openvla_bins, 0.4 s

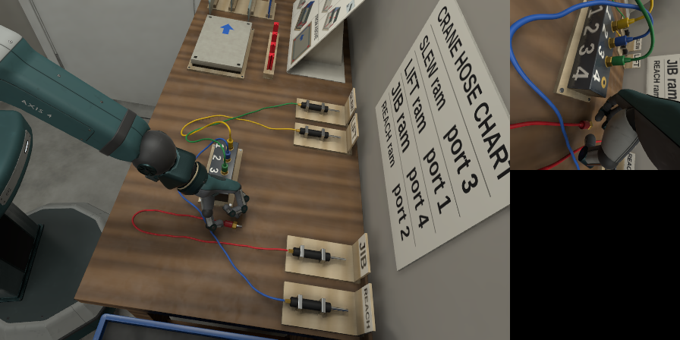R -53 116 679, 20 91 35, 77 -37 52, 17, tips 18 25 106, 17 69 108, 6 43 74. Camera 653, 11 -55 -83

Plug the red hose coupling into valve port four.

126 137 134 126 128 129 45 128 128 128 128 128 128 128 128 128
